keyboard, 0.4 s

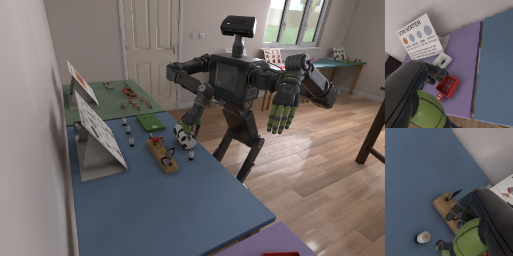R 30 516 919, 0 100 0, -62 0 -79, 22, tips 15 21 124, 15 72 126, 6 44 74, -10 40 66, -21 39 60. L 298 320 684, -4 100 -8, 47 9 88, 96, tips 15 12 123, 21 -106 124, 4 -106 125, -13 -107 122, -28 -104 102. Base. Camera 650, 3 46 89, 100 -6 0

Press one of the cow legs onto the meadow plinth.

R> d1 f34 x1
